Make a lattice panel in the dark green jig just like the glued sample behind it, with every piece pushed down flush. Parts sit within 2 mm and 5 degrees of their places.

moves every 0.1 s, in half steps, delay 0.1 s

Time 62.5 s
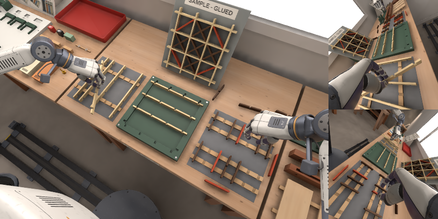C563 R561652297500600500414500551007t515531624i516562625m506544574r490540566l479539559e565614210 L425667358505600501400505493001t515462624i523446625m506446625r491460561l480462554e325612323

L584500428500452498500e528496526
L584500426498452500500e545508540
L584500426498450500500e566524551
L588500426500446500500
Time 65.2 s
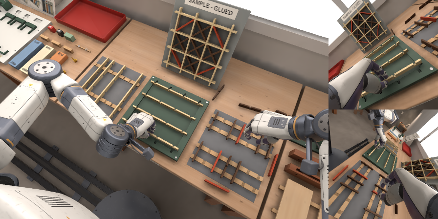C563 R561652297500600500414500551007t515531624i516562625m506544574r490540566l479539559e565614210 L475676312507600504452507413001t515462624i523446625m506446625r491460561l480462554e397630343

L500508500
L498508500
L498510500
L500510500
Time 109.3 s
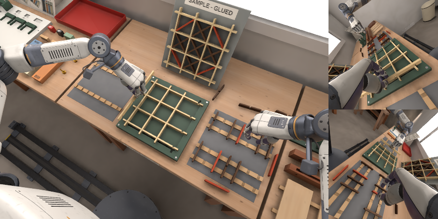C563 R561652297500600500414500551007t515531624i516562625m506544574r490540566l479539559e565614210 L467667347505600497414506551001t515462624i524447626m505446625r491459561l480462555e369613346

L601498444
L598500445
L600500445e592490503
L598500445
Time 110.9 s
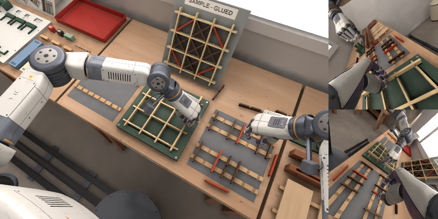C563 R561652297500600500414500551007t515531624i516562625m506544574r490540566l479539559e565613210 L511673322505600497414505550000t515462624i524447626m505446625r491459561l480462555e409615343

hold
L498502500498498502500
L500502500496498502500
L500504502494498502500
L500504500
L500506500498500502500
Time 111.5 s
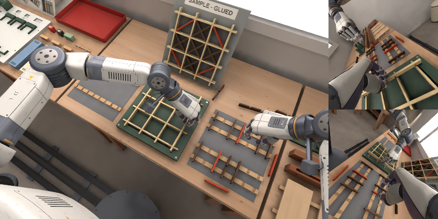C563 R561652297500600500414500551007t515531624i516562625m506544574r490540566l479539559e565613210 L511674322504600494413506549000t515462624i524447626m505446625r491459561l480462555e409616343

L500506500
L500508500
L500508500
L500510500
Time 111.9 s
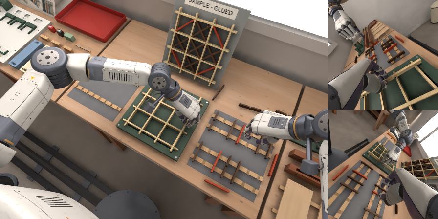C563 R561652297500600500414500551007t515531624i516562625m506544574r490540566l479539559e565613210 L511675322503600494413506549000t515462624i524447626m505446625r491459561l480462555e410617343

L500510500
L500510500
L500510500
L500512500
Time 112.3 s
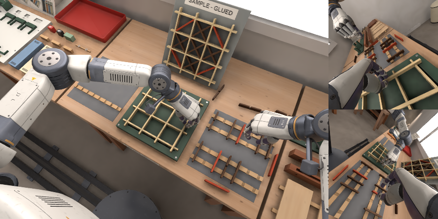C563 R561652297500600500414500551007t515531624i516562625m506544574r490540566l479539559e565613210 L511677322503600494413506549000t515462624i524447626m505446625r491459561l480462555e410618343

L500512500
L500508500
hold
hold
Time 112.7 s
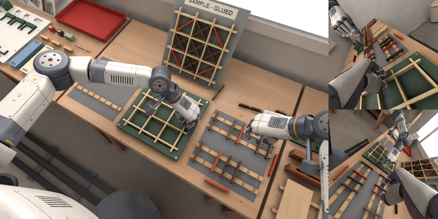C563 R561652297500600500414500551007t515531624i516562625m506544574r490540566l479539559e565613210 L511679322503600494413506549000t515462624i524447626m505446625r491459561l480462555e410619342

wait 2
R488508497t500501500i500499500 Lt501490497i499506498m500505498
R475516492502502500500 Lt500499500i500501500m500501500
R451532482502506502500 L500496500t500502500i500498500m500498500
R434546475504510506500 L500490500t500504500i500495500m500496500
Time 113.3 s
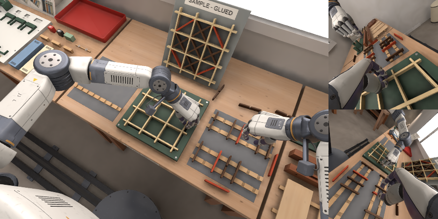C563 R558654296500600500415500552006t515532624i516561625m506544574r490540566l479539559e565614206 L511679322503600494413506549002t515463625i524446626m505445625r491459561l480462555e410619342

R424558472503510508500 L500476500t500506499i499492499m500493499r500500501l500500501
R426560472504510506500 L498458500t500506499i500491499m500493500r500500502l500500502
R438560477504510506500 L496436502t500503500i500495500m501496500r500501503e494462506
R453556482504510506500 L489420507l500500502e487452507
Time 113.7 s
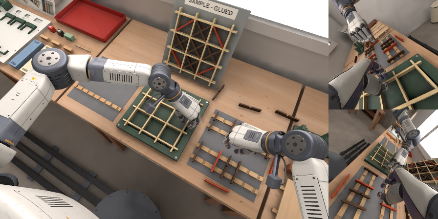C563 R543665291496600502418495558005t515532624i516561625m506544574r490540566l479539559e565618197 L511673322503600494413506549016t515469624i524437625m506438625r491460562l479462556e409615343

R473548490 L464422523i500501500r499500502e459452513
R488538495 L435440541r499500502l500500501
R496526500 L410464555502500502500l500500501
R498514502 L401480561r500500502
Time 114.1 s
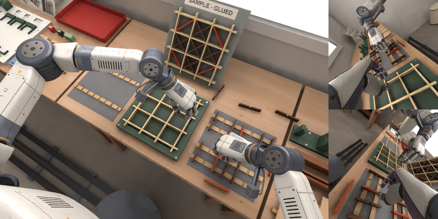C563 R538674289493600504421492560005t515532624i516561625m506544574r490540566l479539559e564621195 L503659327503600495413505549016t515469624i524438625m506438625r490460565l479462558e398608346

R500508502500502500500 L397492562502502502500l500499501e407500507
R500502500 L399492562e409500503
L401492561l500499501e414498497
L401494561502500502500e416502492
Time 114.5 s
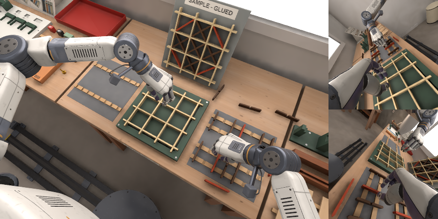C563 R538675290494600504421492561005t515532624i516561625m506544574r490540566l479539559e564621195 L483657340503600496413504550016t515469624i524438625m506438625r490460566l479461559e379608347

L401492563e421500490
L399492562502500502500e425500488
L399492562e429500485
L399492562502502502500e435500481
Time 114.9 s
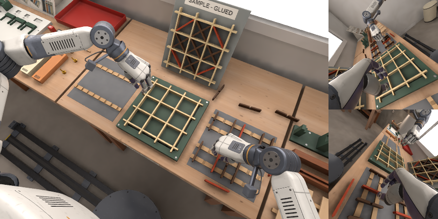C563 R538675290493600504421492561005t515532624i516561625m506544574r490540566l479539559e564621195 L463655352502600497413503550016t515469624i524438625m506438625r490460566l479461559e364608345

L399492562e439500481
L399492562502500502500e445498480
L401492563502500502500e452498478
L401492561502500502500e459498483
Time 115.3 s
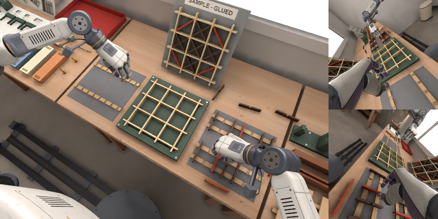C563 R538675290493600504421492561005t515532624i516561625m506544574r490540566l479539559e564621195 L444654365501600498413502550016t515469624i524438625m506438625r490460566l479461559e352608341

L410492555e469498486
L420494548502500502500e475498488
L435494541e483496491
L447496534
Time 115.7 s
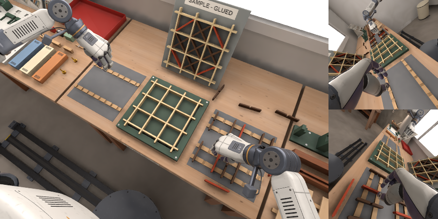C563 R538675290494600504421492561005t515532624i516561625m506544574r490540566l479539559e564621195 L427652376501600499414501550016t515469624i524438625m506438625r490460566l479461559e346608338

L462498523
L477498514
L487500507
hold
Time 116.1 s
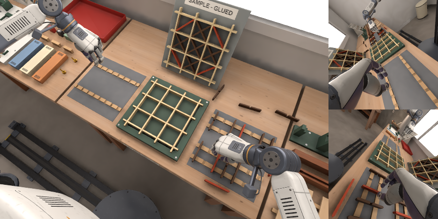C563 R538675290494600504421492561005t515532624i516561625m506544574r490540566l479539559e564621195 L420652381501600500414501550016t515469624i524438625m506438625r490460566l479461559e345608338

hold
hold
R502512500
R502522500
R502526500
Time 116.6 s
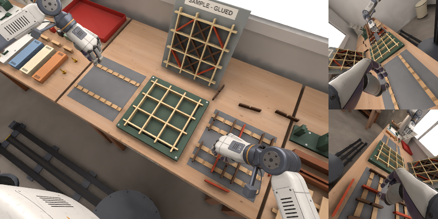C563 R538677290494600504421493561005t515532624i516561625m506544574r490540566l479539559e564622195 L419652381500600500413500550016t515469624i524438625m506438625r490460566l479461559e345608338

R502522500
R500516500e500500500
R498510500e500498500
R500504500e500498500
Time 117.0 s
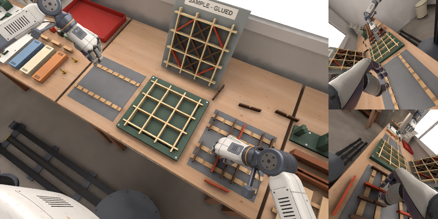C563 R538680290494600504421492561005t515532624i516561625m506544574r490540566l479539559e564622195 L420652381500600500414500550016t515469624i524438625m506438625r490460566l479461559e345608338

L500500500
R500502500
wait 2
Rt500505500i500496500
hold
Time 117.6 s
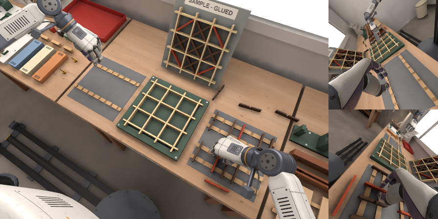C563 R538681290494600504421493561005t515533624i516560625m506544574r490540566l479539559e564622195 L420652381500600500414500550016t515469624i524438625m506438625r490460566l479461559e345608338

Rt500505500i500495500
Rt500505500i501495500
Rt500505500i501495500
Rt500501500
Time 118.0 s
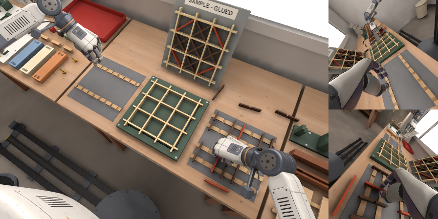C563 R538681290494600504421493561000t515537625i516556626m506544574r490540566l479539559e564622195 L420652381500600500414500550016t515469624i524438625m506438625r490460566l479461559e345608338

Rt501505498i501495498m500500499r500500499
Rt501509496i501491496m500500497r500500497l500500498
Rt501512496i501490496
R500500500m500500497r500500497l501500497
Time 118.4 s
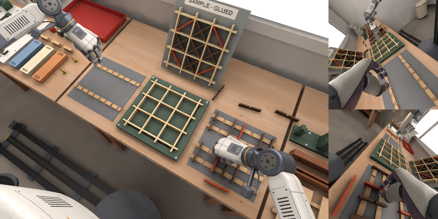C563 R538681290494600504421493561000t515538624i516554625m506544572r490540564l479539558e564622195 L420652381500600500414500550016t515469624i524438625m506438625r490460566l479461559e345608338

Ri502490496m500500497r500500497
Rm500500497r500500497l501501498
Ri502489496m500500497r500500497l500500498
hold
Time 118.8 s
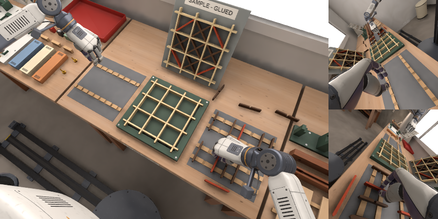C563 R538681290494600504421492561000t515539624i517555625m506544568r490540561l479540555e564622195 L420652381500600500414500550016t515469624i524438625m506438625r490460566l479461559e345608338

Rm500500497r500500497l500500498
Rl501499500
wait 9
R500496500
R500490500
R500476500
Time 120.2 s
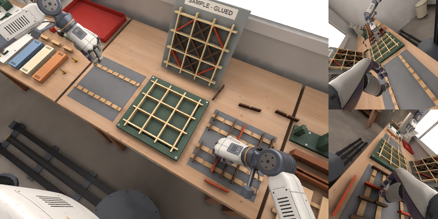C563 R538681290494600504421492561000t515539624i516555625m506544566r490540559l479539554e564622195 L420652381500600500414500550016t515469624i524438625m506438625r490460566l479461559e345608338

R496464502
R481450511500510500500
R460444521500524500500
R433456535500540500500
